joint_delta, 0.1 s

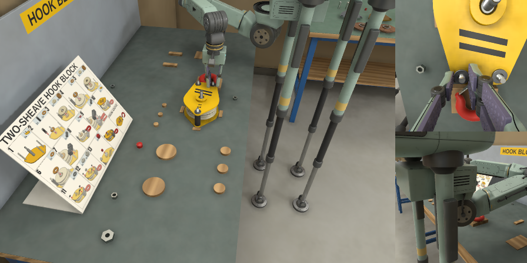R joints 18 104 -70 135 -66 94 30, 415 249 925, 0 0 -100, 100 -1 0, 22. Torso joints 617. Base. Camera 300 1260 1603, 13 -72 -68, -99 -17 0

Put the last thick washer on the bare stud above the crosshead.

R500499497502497498500487
